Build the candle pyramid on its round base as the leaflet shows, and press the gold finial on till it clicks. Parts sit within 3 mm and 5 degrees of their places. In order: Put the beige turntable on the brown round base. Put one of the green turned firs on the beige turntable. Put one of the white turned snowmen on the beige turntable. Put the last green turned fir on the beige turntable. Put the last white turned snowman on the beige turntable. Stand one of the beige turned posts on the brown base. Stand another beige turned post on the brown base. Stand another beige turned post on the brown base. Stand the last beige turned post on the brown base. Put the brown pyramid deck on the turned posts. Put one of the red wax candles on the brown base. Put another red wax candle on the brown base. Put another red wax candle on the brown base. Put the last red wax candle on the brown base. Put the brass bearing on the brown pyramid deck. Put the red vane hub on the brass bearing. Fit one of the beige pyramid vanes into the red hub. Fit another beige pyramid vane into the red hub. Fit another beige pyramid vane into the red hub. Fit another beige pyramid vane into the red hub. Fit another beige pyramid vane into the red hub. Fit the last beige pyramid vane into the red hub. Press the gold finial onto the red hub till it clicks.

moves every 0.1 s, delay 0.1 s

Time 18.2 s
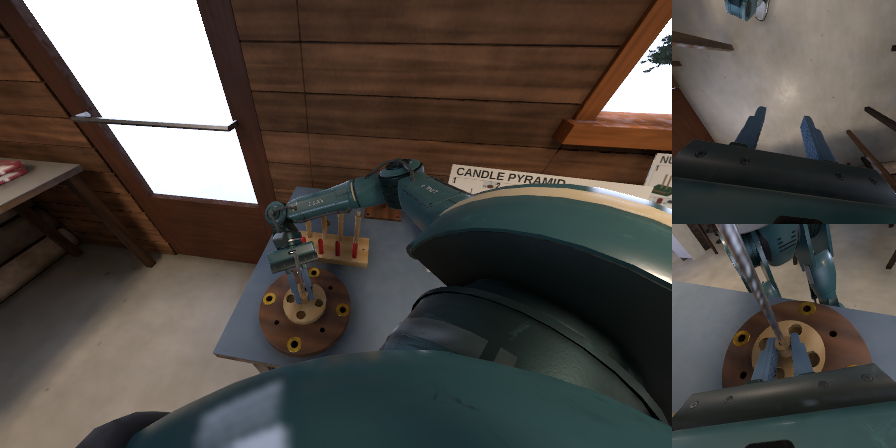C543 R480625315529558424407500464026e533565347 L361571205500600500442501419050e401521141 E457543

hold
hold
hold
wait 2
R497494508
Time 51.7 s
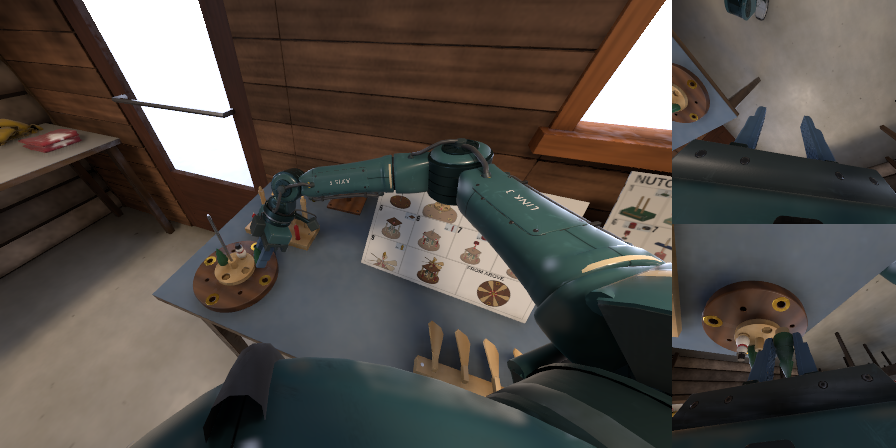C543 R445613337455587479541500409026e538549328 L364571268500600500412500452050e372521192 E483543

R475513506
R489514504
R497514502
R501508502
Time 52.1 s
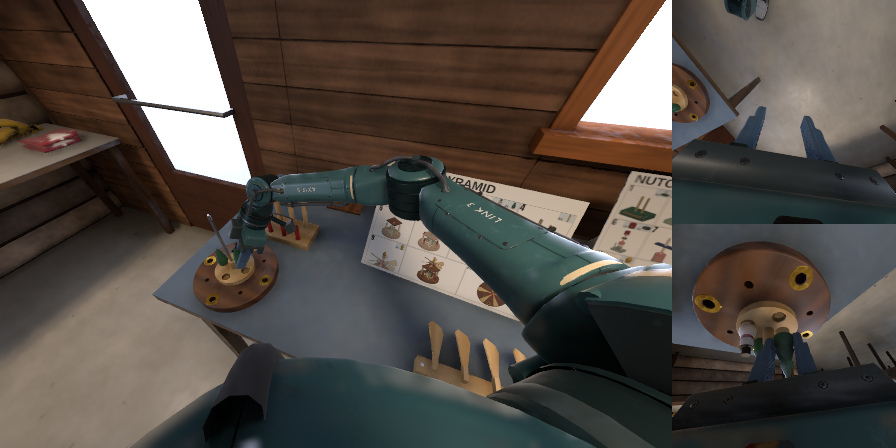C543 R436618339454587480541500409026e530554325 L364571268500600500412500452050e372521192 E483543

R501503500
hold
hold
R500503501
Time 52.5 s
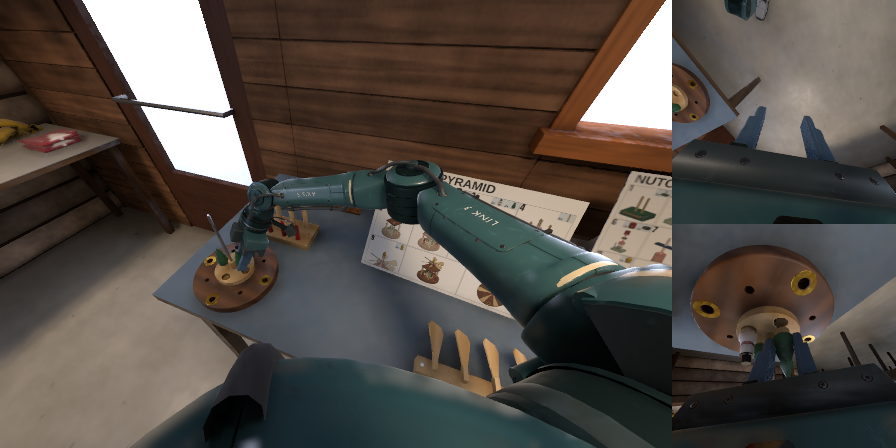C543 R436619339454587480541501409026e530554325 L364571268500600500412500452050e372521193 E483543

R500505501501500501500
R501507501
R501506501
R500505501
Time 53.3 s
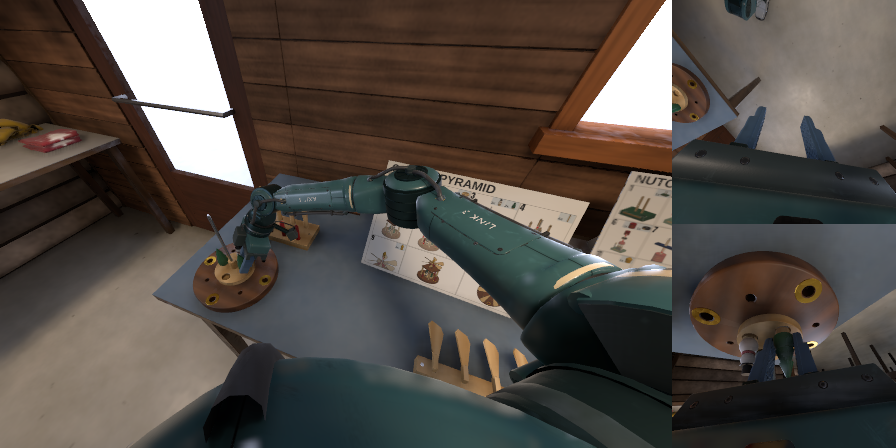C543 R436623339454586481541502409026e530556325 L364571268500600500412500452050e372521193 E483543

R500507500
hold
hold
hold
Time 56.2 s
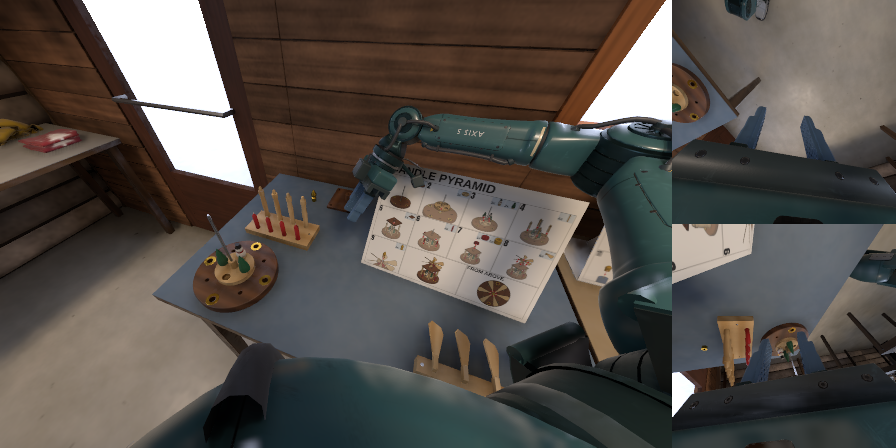C543 R512585351450584480508481402037e599537313 L364571268500600500412500452050e372521192 E483543

R554481507493511499500
R554480507492511500500e524495476
R554480507492511501500
R554480506493511501500
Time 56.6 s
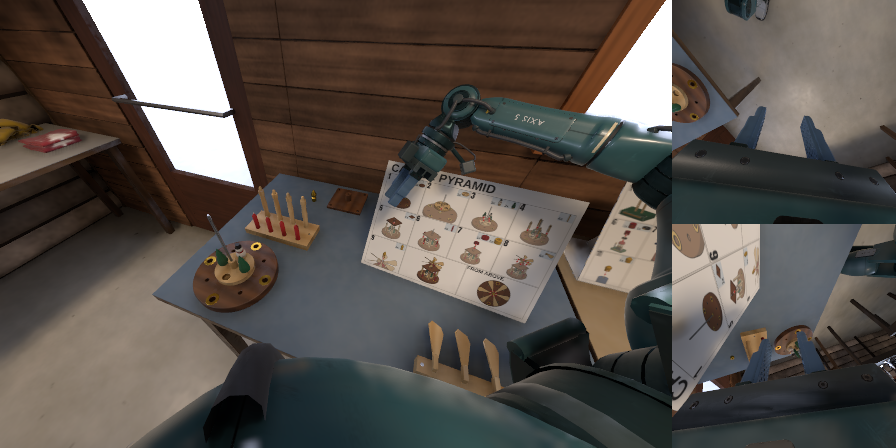C543 R535576354447582480492471405037e610535303 L364571268500600500412500452050e372521193 E483543

R553481506494510500500
R554481507494510501500
R555480507494510501500
R554481507494509501500
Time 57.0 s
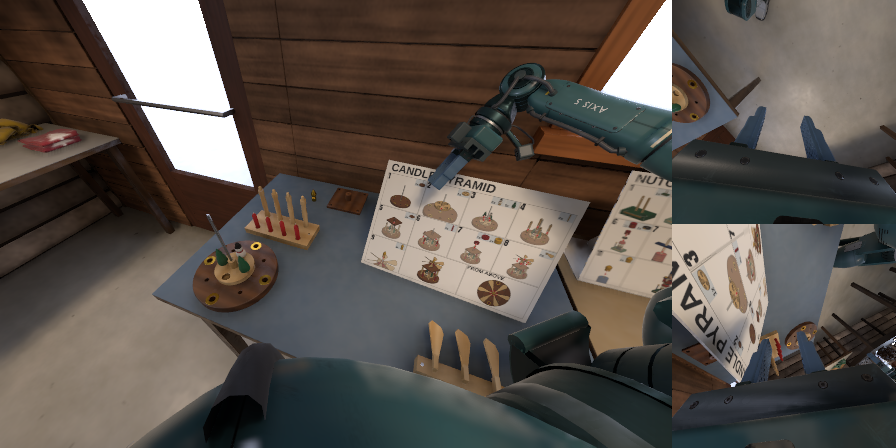C543 R558568356442579481478462410037e615535296 L364571268500600500412500452050e372521193 E483543

R555480507494509501500
R554481507495508501500
R555483507496507501500
R551489506496506501500
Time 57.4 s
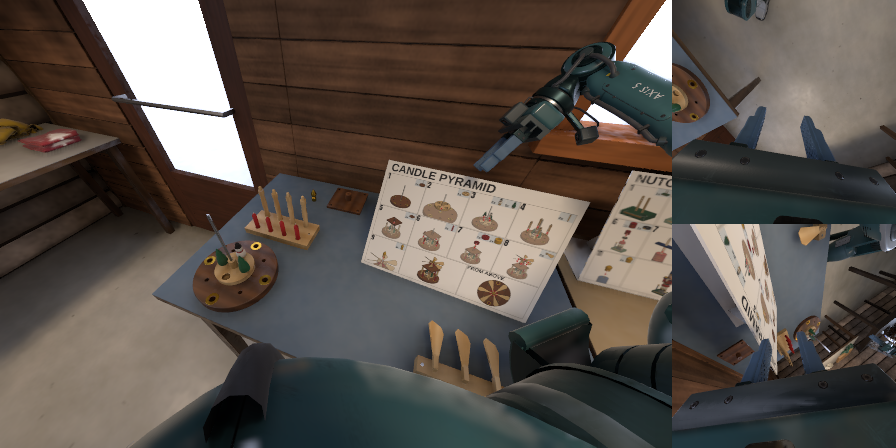C543 R582559359438576482468455417037e616534296 L364571268500600500412500452050e372521193 E483543

R543499505497505501500e493492509
R528515503498503500500e496496504
R512526501499502500500
R499527499
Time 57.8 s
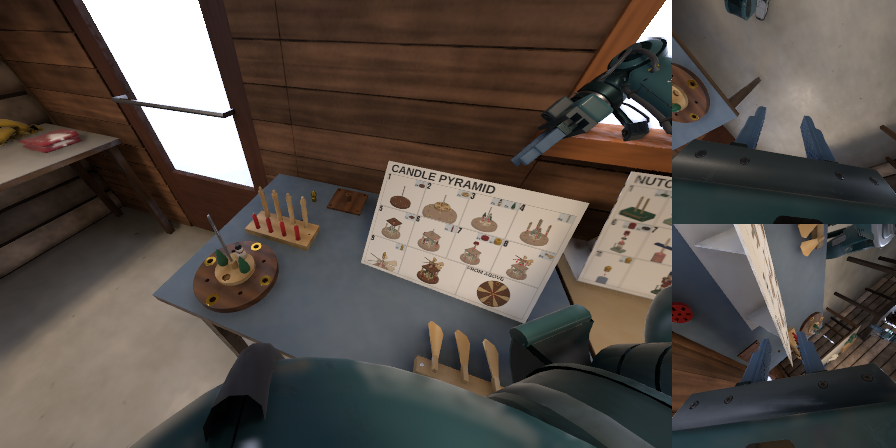C543 R597562361436575483464451421037e614534298 L364571268500600500412500452050e372521193 E483543

R493519498
R494511498
hold
hold
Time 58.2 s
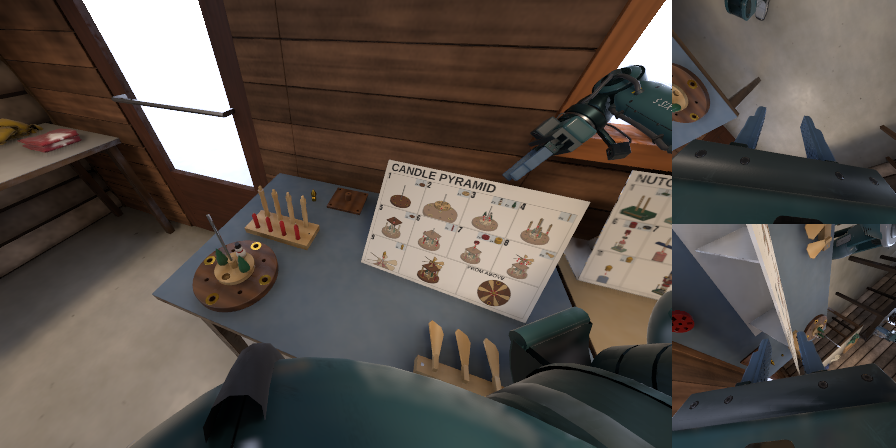C543 R595568360435574484463451421037e616535296 L364570268500600500412500452050e372521193 E483543

hold
R495502499499501500500
R491505498
R488510497
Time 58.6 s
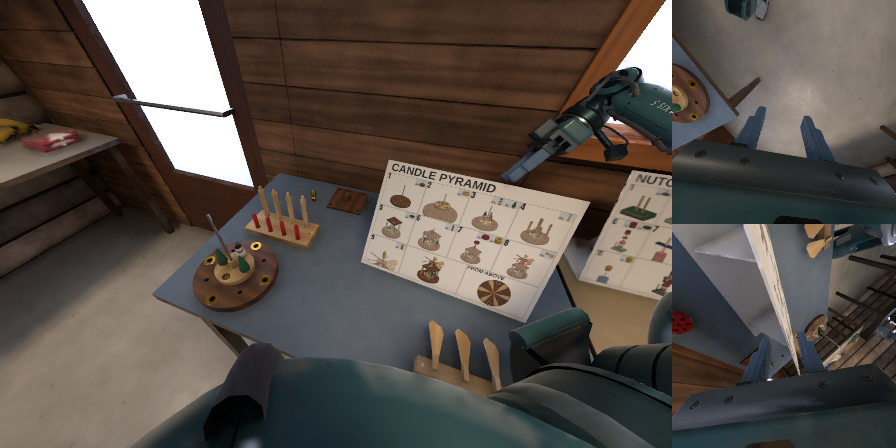C543 R593569360435574484462450422037e616536295 L364570268500600500412500452050e372521193 E483543

R487513496
R488513497
R491511498
R495506498
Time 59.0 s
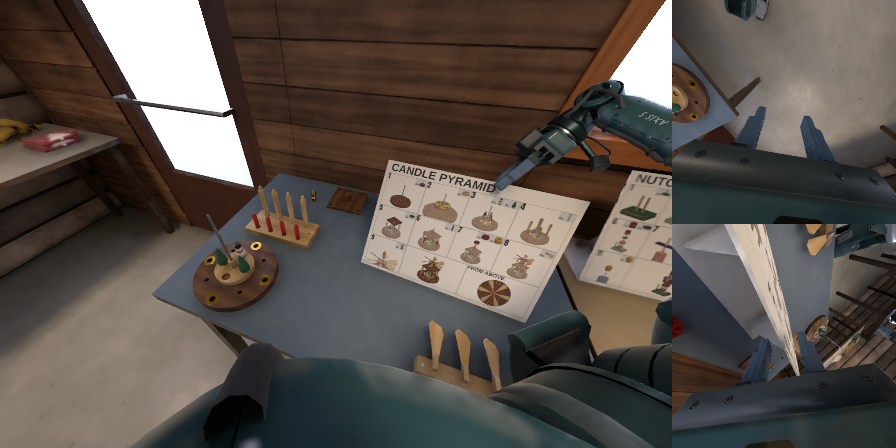C543 R588575358435574483462450422037e618537293 L364570268500600500412500452050e372521193 E483543

R499502499
hold
R500500501500500499464
hold
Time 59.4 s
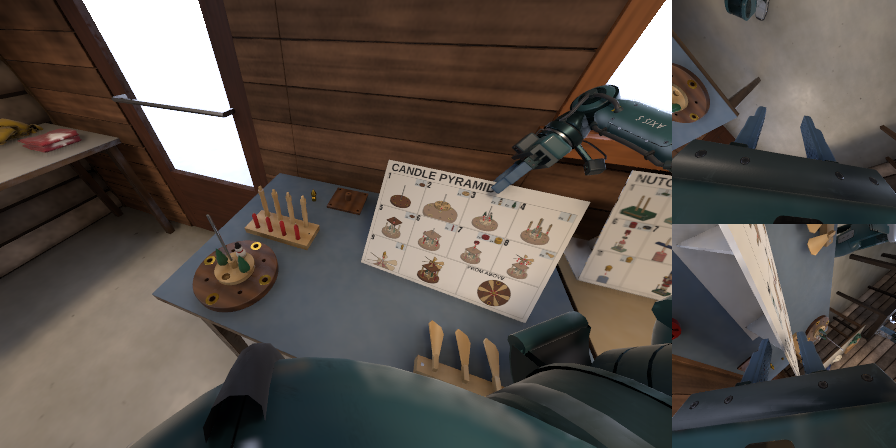C543 R588575358436575483462450422034e618537292 L364570268500600500412500452050e372521193 E483543

hold
hold
hold
hold
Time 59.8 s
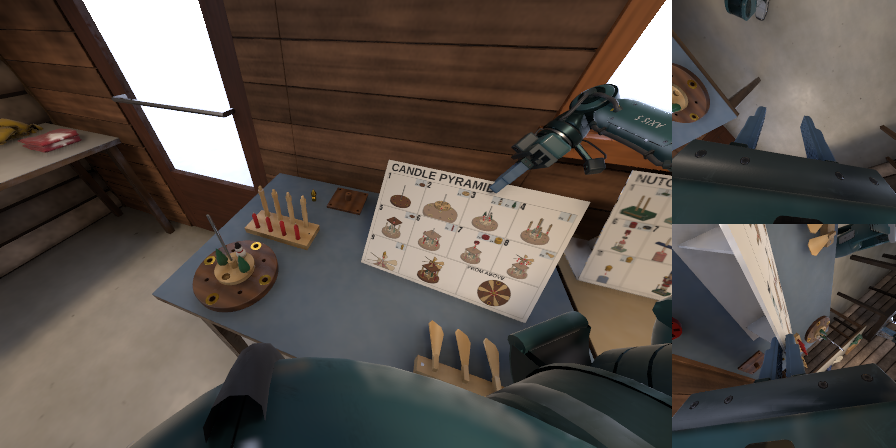C543 R588575358436575483462450422003e618537292 L364570268500600500412500452050e372521193 E483543

hold
hold
R493499500500500500500
R485499500
R476498500
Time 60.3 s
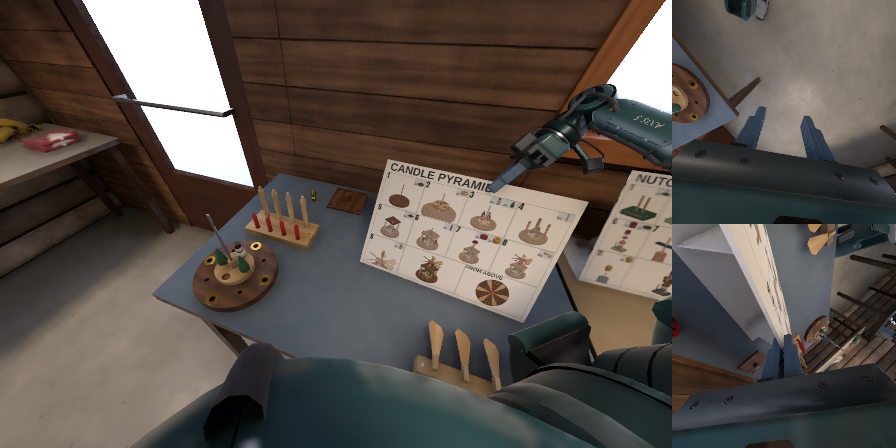C543 R585575358436575484462450422003e618537292 L364570268500600500412500452050e372521192 E483543

R471499500
R468499500
R467499500500499500500
R466499501
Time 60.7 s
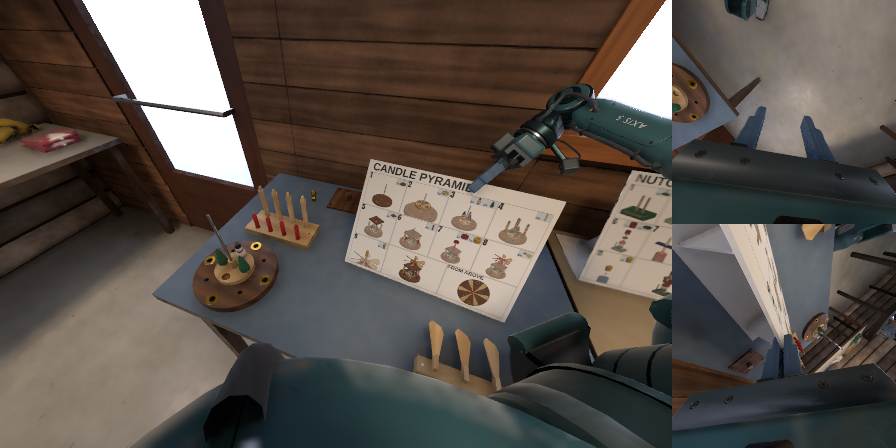C543 R572575358436575484462451422003e618537293 L364570268500600500412500452050e372521193 E483543

R466499501
R466500500499499500500
R467500500
R469500500
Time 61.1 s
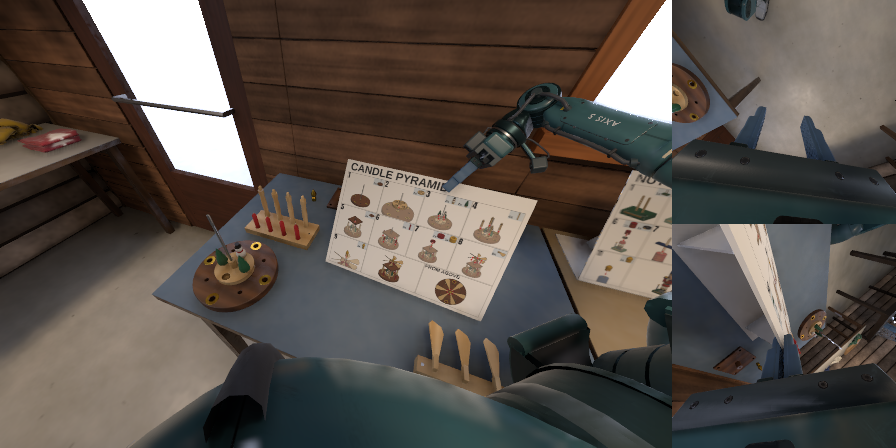C543 R558575359436575483463450421003e615537296 L364570268500600500412500452050e372521193 E483543

R473500500500499500500
R479500500e495496506
R485501500e496495505
R492501500
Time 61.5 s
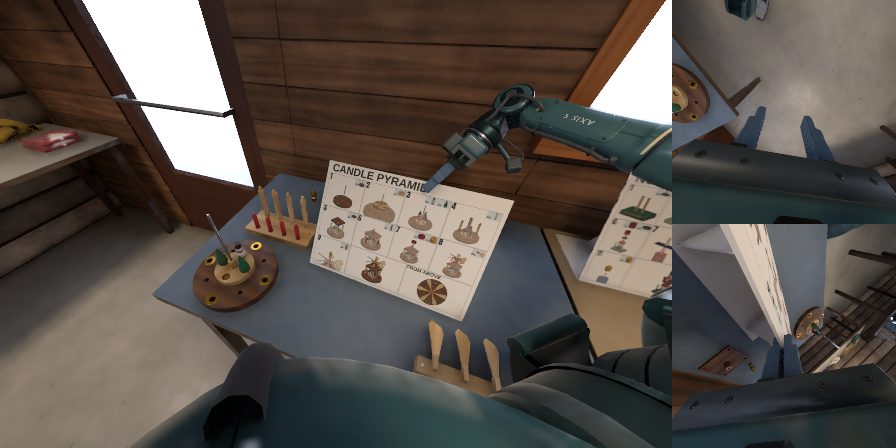C543 R548575358436575482464450421003e613536299 L364571268500600500412500452050e372521192 E483543

hold
hold
R500501500500500500527
hold
hold
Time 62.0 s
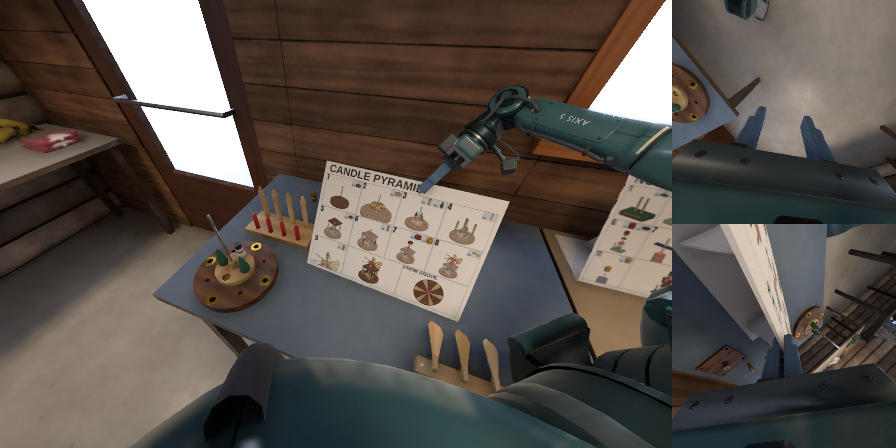C543 R548576359436575482464450421008e613536300 L364571268500600500412500452050e372521193 E483543

hold
hold
hold
hold
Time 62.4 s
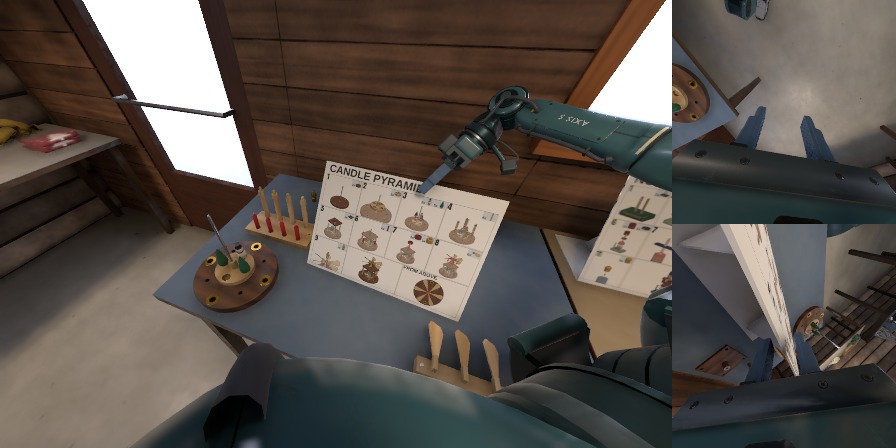C543 R547576359436575482464450421030e613536300 L364571268500600500412500452050e372521192 E483543

hold
R507492502
R514484504500499500514
R523480505500497498500
R530482504500493496500
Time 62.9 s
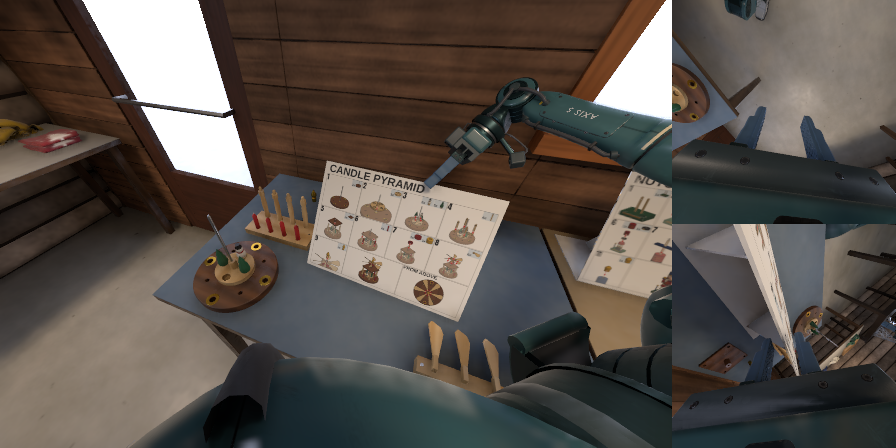C543 R553571360437575481465451420040e613535300 L364571268500600500412500452050e372521193 E483543

R538492503500485492500
R543502502500478488500
R544510500501474485500
R543513499503472484500
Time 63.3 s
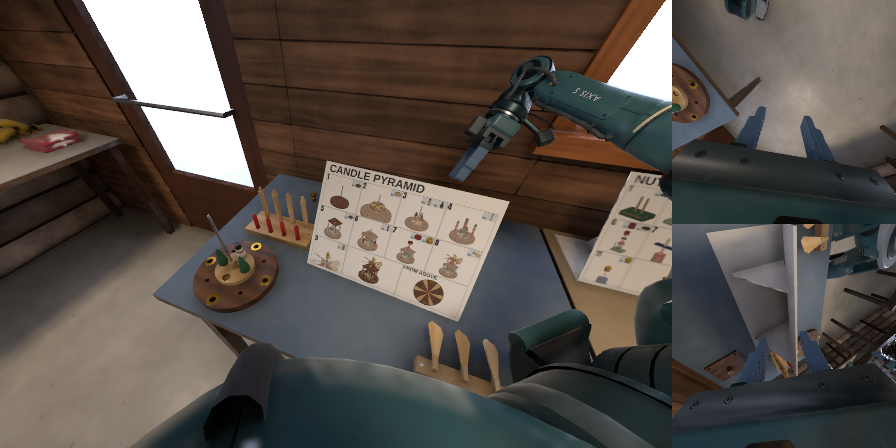C543 R570570361457584467481456412044e608533305 L364571268500600500412500452050e372521192 E483543

R540514500505471484500
R539515501506470483500
R537516502507469483500
R536515503509469485500
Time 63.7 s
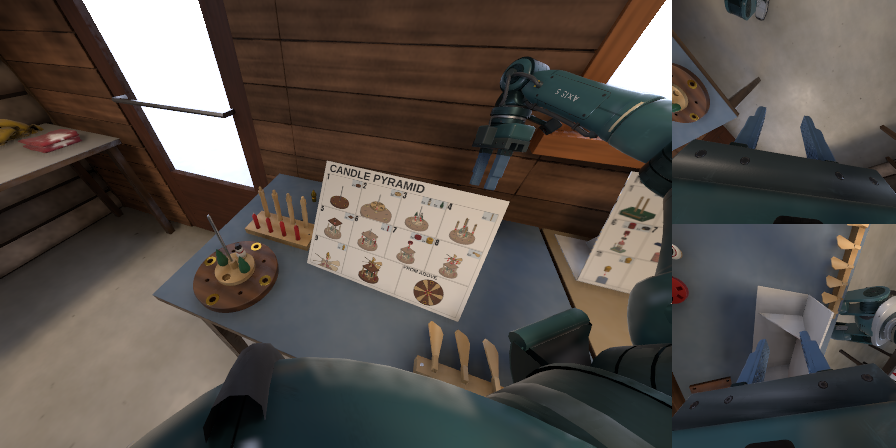C543 R587576361493593464511465407044e606532307 L364571268500600500412500452050e372521192 E483543

R536514504511469486500
R534513505512469487500e517500481
R532513506513469488500
R530514507514470490500
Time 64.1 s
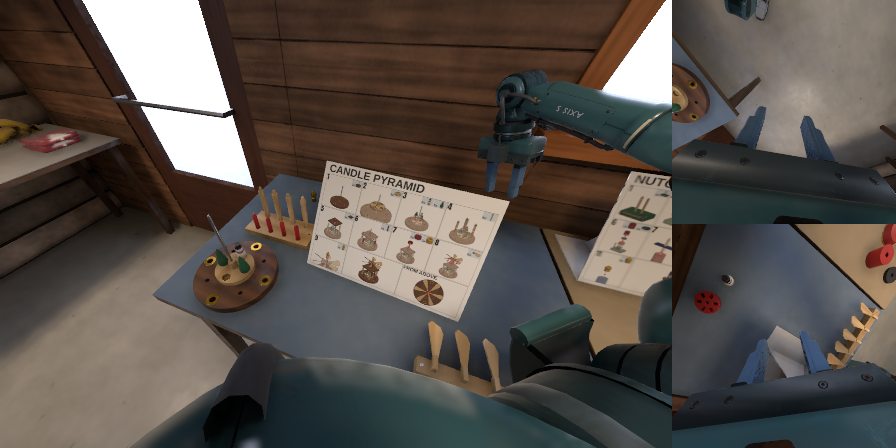C543 R601582363524596485546475415044e612532300 L364571268500600500412500452050e372521192 E483543

R530516507516470492500
R527517508516470493500
R525519509516469494500
R522521510517470496500
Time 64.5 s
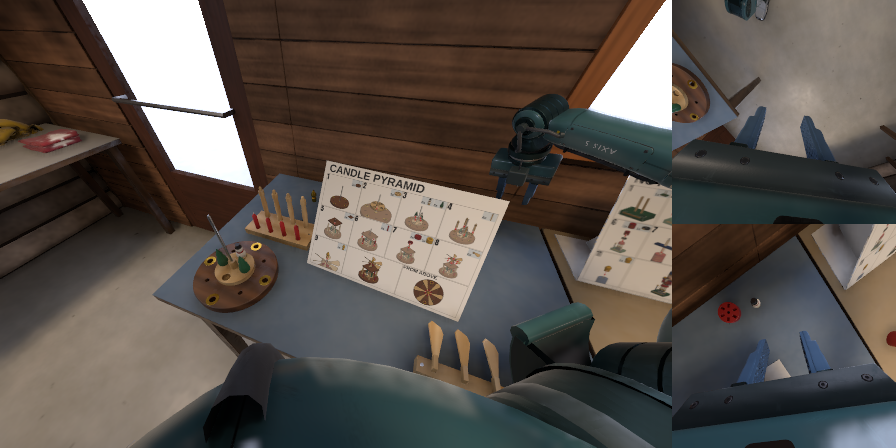C543 R613589367533592520577486438044e622538286 L364571268500600500412500452050e372521193 E483543

R519525510517470498500
R515529510517471500500
R510533511516473501500e508511468
R507536511515474502500e505508478
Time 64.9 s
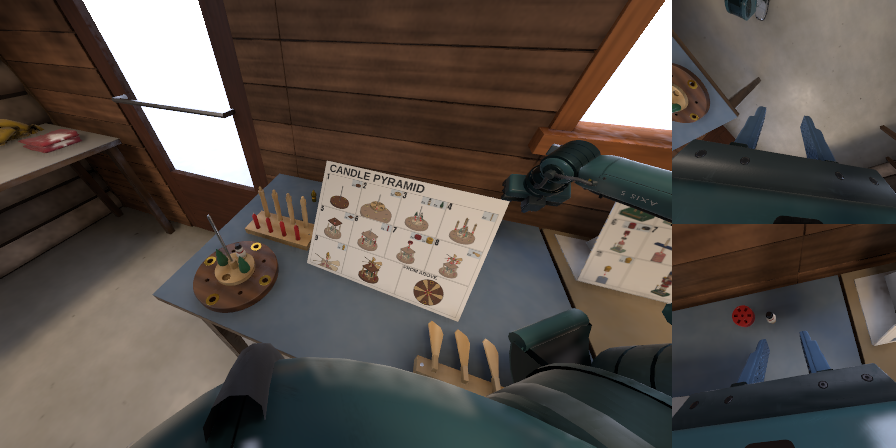C543 R619601371519582554596495473044e627544270 L364571268500600500412500452050e372521193 E483543

R503536510512478503500e501506491
R501534509509484503500
R500526510506491503500
R500519509503496501500
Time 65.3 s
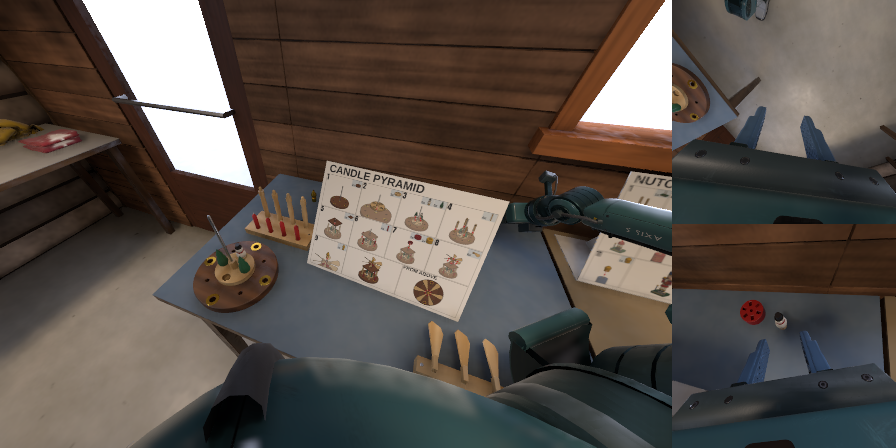C543 R619615376501574567600501498044e627545270 L364571268500600500412500452050e372521192 E483543

R500510506
hold
hold
hold
R500503503499500501500
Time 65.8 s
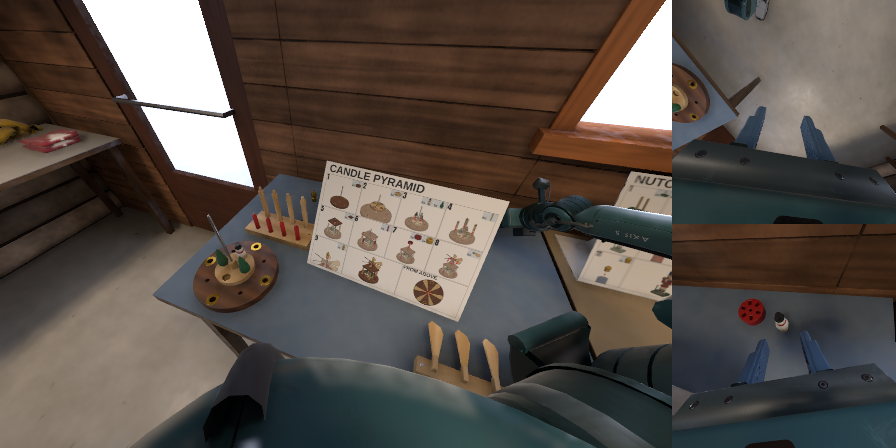C543 R619617377500573568600500499044e627544272 L364571268500600500412500452050e372521193 E483543

R499507507
R499511510
R499513512
R500516514e490500523
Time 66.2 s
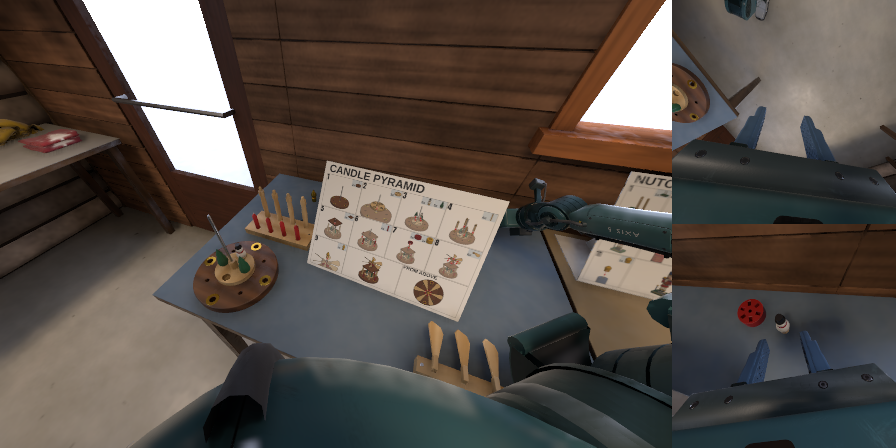C543 R619621380500574567600501499044e625543279 L364571268500600500412500452050e372521192 E483543

R500518518e489504526 Le500501500
R500520519e486509526
R499520517e487509524
R500516513e488506521
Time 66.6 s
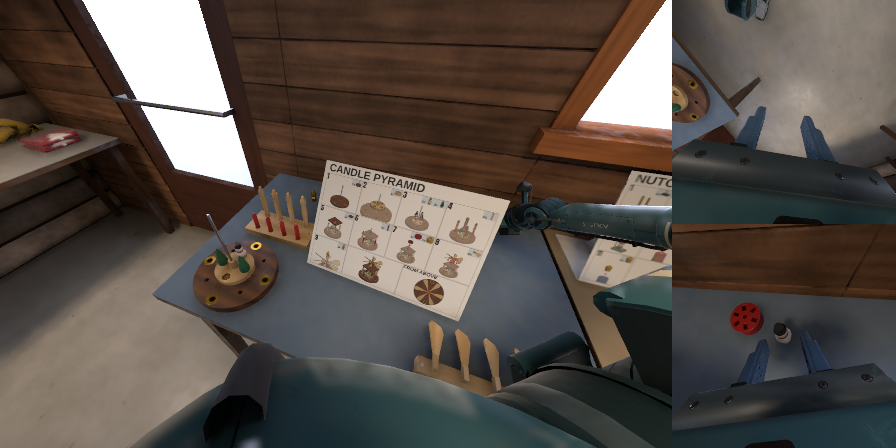C543 R619628388500574567600502499044e620546290 L364571268500600500412500452050e372520192 E483543

R500510510e491505515
R501505505
hold
hold
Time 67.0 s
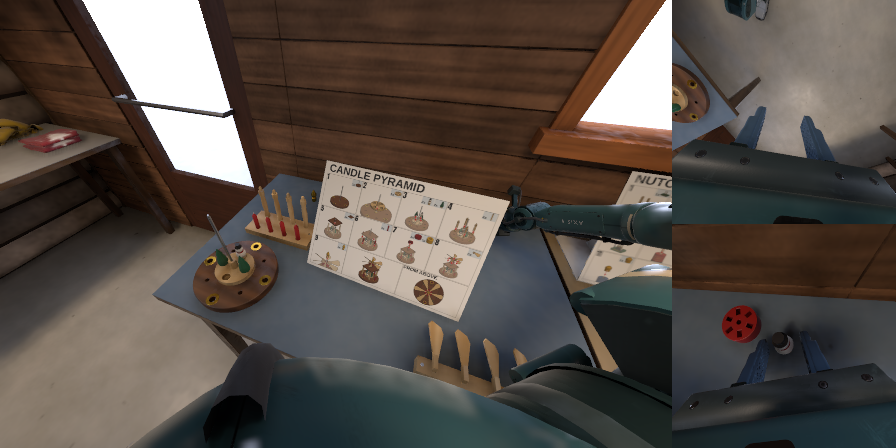C543 R619632391500574567600501499044e617547293 L364571268500600500412500452050e372520192 E483543

R500500500500500500478
hold
hold
hold
